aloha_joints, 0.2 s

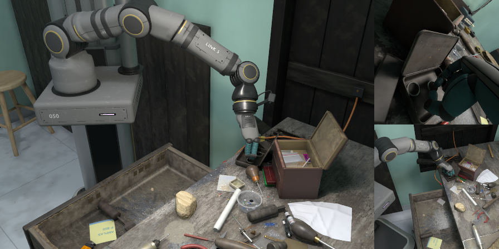R joints -65 66 15 61 -63 60 109, 328 509 12, 3 0 -100, 100 -4 3, 2, tips 15 28 90, 16 50 92, 5 36 62. Torso joints 505. Camera 1094 343 578, -86 0 -52, 2 100 -3
[-1.127, 1.145, 0.260, 1.056, -1.093, 1.044, 1.894, 0.03, 0.015, 0.028, 0.090, 0.016, 0.050, 0.092, 0.005, 0.036, 0.062, 0.505]

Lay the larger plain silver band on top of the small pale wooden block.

[-1.132, 1.166, 0.253, 1.049, -1.098, 1.033, 1.906, 0.03, 0.015, 0.028, 0.090, 0.016, 0.050, 0.092, 0.006, 0.037, 0.062, 0.505]
